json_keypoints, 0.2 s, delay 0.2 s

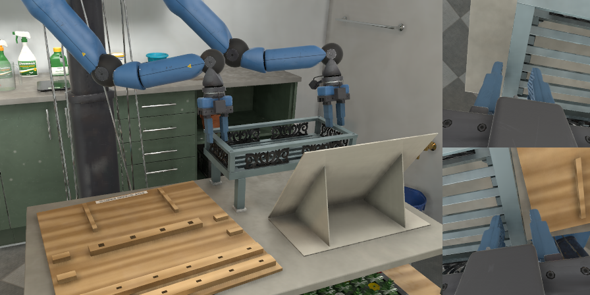R 473 203 1047, 21 -4 -98, -17 -99 0, 36. L 554 615 1052, 26 -4 -96, -17 -98 -1, 36. Base. Camera 1489 -437 1492, -78 50 -37, 54 84 2
{"right": {"points": [447.9, 207.8, 1164.5, 478.3, 230.6, 1047.3, 468.7, 175.7, 1047.4]}, "left": {"points": [522.9, 619.5, 1167.8, 549.6, 587.3, 1051.9, 559.2, 642.2, 1052.3]}, "base": [0.0, 0.0, 0.000]}

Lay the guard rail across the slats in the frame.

{"right": {"points": [426.7, 213.2, 1218.7, 457.2, 235.9, 1101.5, 447.6, 181.0, 1101.7]}, "left": {"points": [482.7, 626.0, 1219.5, 509.3, 593.6, 1103.7, 519.0, 648.5, 1104.0]}, "base": [0.0, 0.1, 0.000]}
